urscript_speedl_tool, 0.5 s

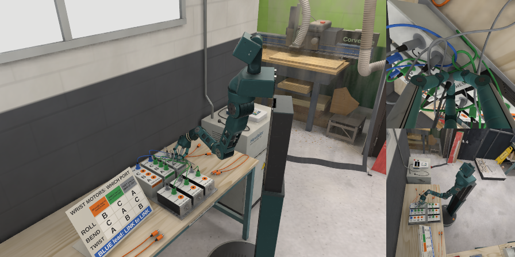R -125 1115 1632, -40 89 -21, 80 23 -55, 11, tips 0 -13 151, 12 7 151, -12 7 151. Base. Camera 1252, -1 48 88, 100 2 0

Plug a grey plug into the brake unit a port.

speedl(in_tool([-0.003, -0.002, -0.010, 0.00, 0.00, 0.00]), a=5)
rq_move(255)
set_thumb([0.000, 0.000, 0.000])
set_index([0.000, 0.000, 0.000])
set_middle([0.000, 0.000, 0.000])
set_base([0.000, 0.000, 0.000])
